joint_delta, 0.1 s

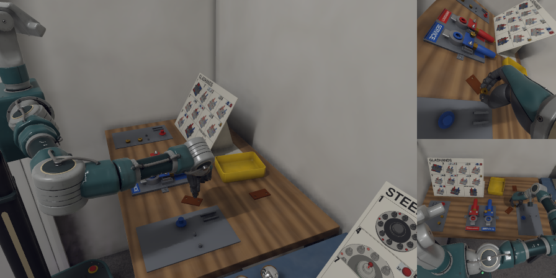R joints 110 92 -115 93 121 -66 -64, 435 -430 949, 0 -1 -100, 54 84 -1, 12, tips 15 33 124, 24 59 125, 6 60 125, -10 40 57, -21 40 52. Torso joints 680. Base. Camera 51 -1087 1530, 49 74 -46, 83 -56 -1

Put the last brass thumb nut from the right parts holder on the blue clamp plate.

R482446506480555420353488t502514495i498492497m499493497r500500500l500500500 B500500500
